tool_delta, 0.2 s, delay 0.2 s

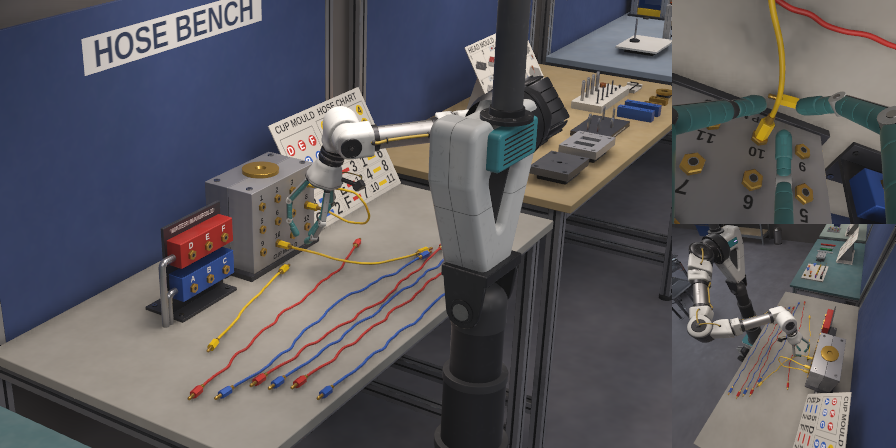R -71 1060 2343, -30 95 9, -61 -12 -79, 28, tips 0 -24 198, 16 9 198, -16 9 198. Base. Camera 1159, 0 40 92, 100 0 0

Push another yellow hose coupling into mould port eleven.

R578470456510504540532t500487502i515509502m484510502 B500500500
